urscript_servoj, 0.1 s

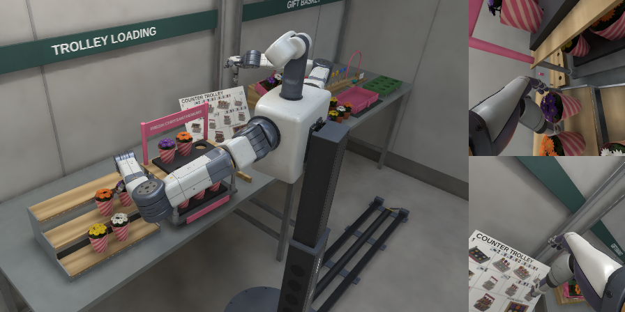R joints 88 82 -81 114 -145 69 -109, 579 -480 425, 37 -21 -91, 78 -45 43, 96, tips 15 -12 123, 21 106 124, 4 106 125, -13 107 122, -28 104 102. L joints 53 64 -69 100 81 -37 -49, 577 290 190, 40 15 -91, -34 94 0, 81, tips 15 1 125, 23 -94 126, 6 -95 125, -10 -40 66, -22 -39 60. Torso joints 874. Base. Camera -404 1156 1132, 42 -74 -53, -85 -52 6
servoj([1.5288, 1.4258, -1.4224, 1.9924, -2.5313, 1.2038, -1.9026]) # right
rq_move(0) # right
set_thumb([0.015, -0.012, 0.123]) # right
set_index([0.021, 0.106, 0.124]) # right
set_middle([0.004, 0.106, 0.125]) # right
set_ring([-0.013, 0.107, 0.122]) # right
set_little([-0.028, 0.104, 0.102]) # right
servoj([0.9313, 1.1250, -1.2039, 1.7415, 1.4080, -0.6497, -0.8546]) # left
rq_move(40) # left
set_thumb([0.015, 0.001, 0.125]) # left
set_index([0.023, -0.094, 0.126]) # left
set_middle([0.006, -0.095, 0.125]) # left
set_ring([-0.010, -0.040, 0.066]) # left
set_little([-0.022, -0.039, 0.060]) # left
set_torso([0.874])
set_base([0.000, 0.000, 0.0000])

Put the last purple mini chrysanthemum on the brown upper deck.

servoj([1.5289, 1.4266, -1.4224, 1.9929, -2.5312, 1.2033, -1.9025]) # right
servoj([0.9052, 1.1114, -1.2114, 1.7194, 1.3980, -0.6184, -0.8687]) # left
rq_move(39) # left
set_thumb([0.015, 0.002, 0.125]) # left
set_index([0.023, -0.095, 0.126]) # left
set_middle([0.006, -0.096, 0.125]) # left
set_little([-0.021, -0.039, 0.060]) # left
set_base([0.000, 0.000, 0.0001])
